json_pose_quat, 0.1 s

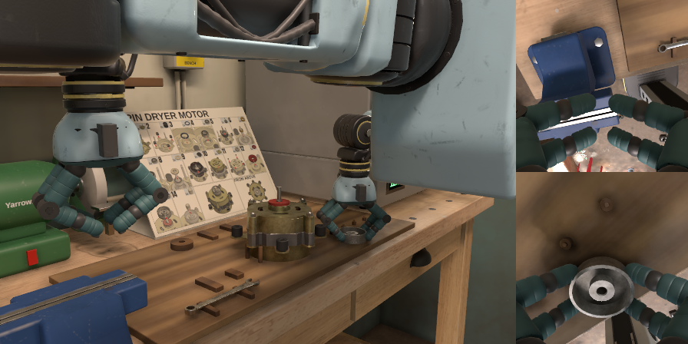R 332 -216 15, 0 0 -100, -65 -76 0, 39, tips 19 -27 113, 19 28 114, -19 27 113, -19 -28 114. L 304 338 163, 0 0 -100, -25 -97 0, 10, tips 19 13 109, 19 -13 109, -19 -13 109, -19 13 109. Base. Camera -135 573 318, 67 -72 -18, -74 -68 0
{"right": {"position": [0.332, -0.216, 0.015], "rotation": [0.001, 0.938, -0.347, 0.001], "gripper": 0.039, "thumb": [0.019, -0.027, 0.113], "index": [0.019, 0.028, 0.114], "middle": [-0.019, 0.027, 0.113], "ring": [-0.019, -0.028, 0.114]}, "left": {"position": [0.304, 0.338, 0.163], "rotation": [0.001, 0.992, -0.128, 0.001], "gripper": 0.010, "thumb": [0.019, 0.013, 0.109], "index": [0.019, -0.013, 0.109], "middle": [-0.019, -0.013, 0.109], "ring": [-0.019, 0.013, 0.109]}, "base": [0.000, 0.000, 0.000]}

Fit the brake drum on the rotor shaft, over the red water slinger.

{"right": {"position": [0.333, -0.216, 0.022], "gripper": 0.024, "thumb": [0.019, -0.020, 0.110], "index": [0.019, 0.013, 0.108], "middle": [-0.019, 0.013, 0.107], "ring": [-0.019, -0.015, 0.109]}, "left": {"gripper": 0.009, "index": [0.019, -0.013, 0.110], "middle": [-0.019, -0.012, 0.108]}}
